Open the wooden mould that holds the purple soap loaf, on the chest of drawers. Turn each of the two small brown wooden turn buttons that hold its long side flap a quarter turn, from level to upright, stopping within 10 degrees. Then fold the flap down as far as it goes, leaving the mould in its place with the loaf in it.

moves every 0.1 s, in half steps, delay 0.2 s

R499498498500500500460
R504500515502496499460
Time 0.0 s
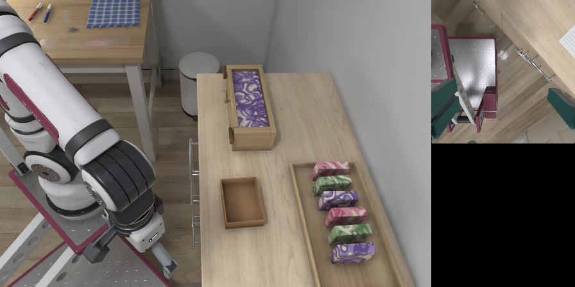C551 R475653310500600500574500433120e413563366

R512506537500490497460
R523512564499484493460
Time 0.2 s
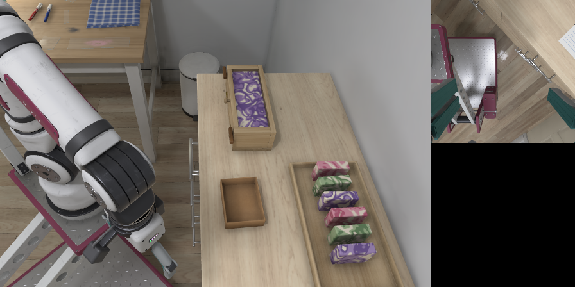C551 R476653312500600501575500433109e413563366

R533516584500480490460
R536518597500476490465
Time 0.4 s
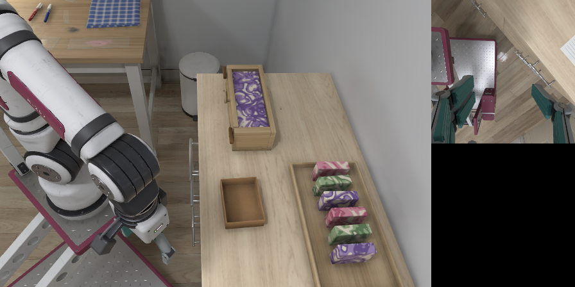C551 R478655318502600500578498438069e410563367

R535518600500474490500
R535518600501474489500
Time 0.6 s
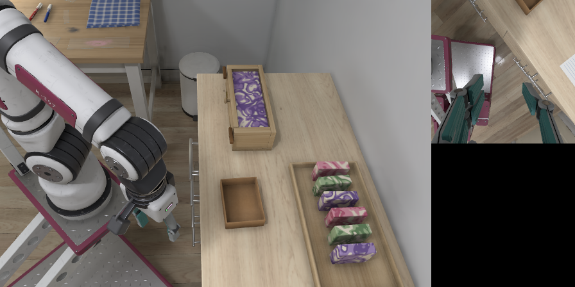C551 R481656326505600500582496443046e408563367

R534518599502476490500
R536518597502476490500
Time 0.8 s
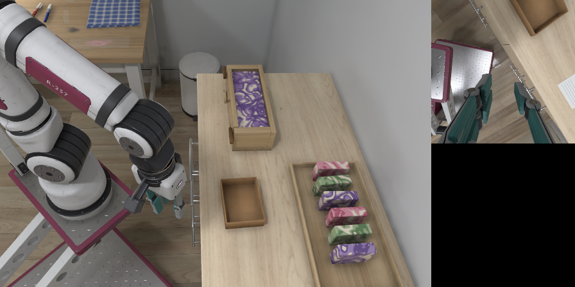C551 R486660341510600501588492454034e404563368

R538520601501474489500
R539520602501474489500
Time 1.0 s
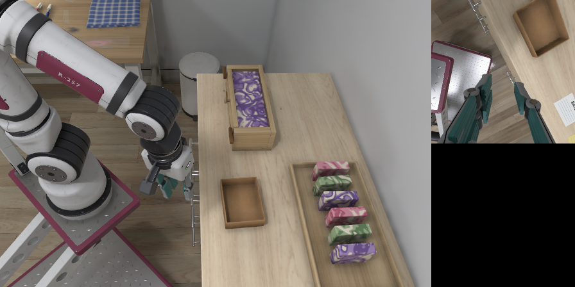C551 R490662351513599502592489462034e405563368

R538520601503474487500
R537520599504474489500
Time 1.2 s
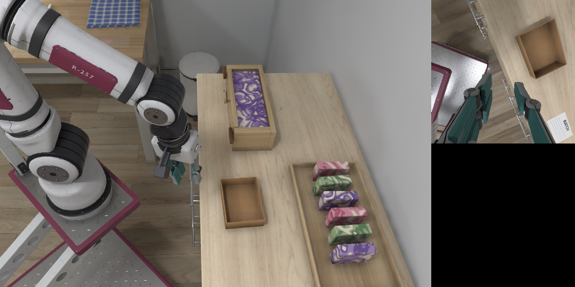C551 R494664363516599503595485471034e407563367

R537516599502476490500
R538518598501476489500
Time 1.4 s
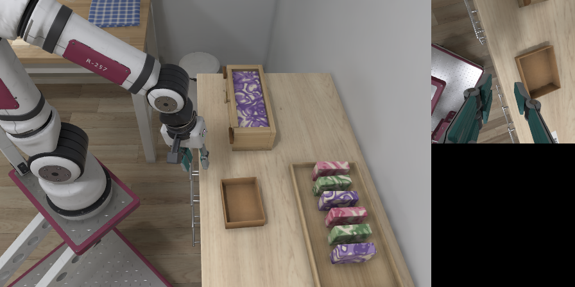C551 R498667374520598506596482481034e410563368

R537520596501474489500
R530516584502478490500
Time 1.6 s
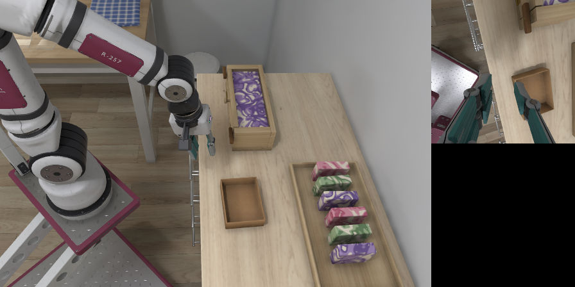C551 R502670385523597507597478490034e415562369

R522510559502484493500
R514504533502492496500
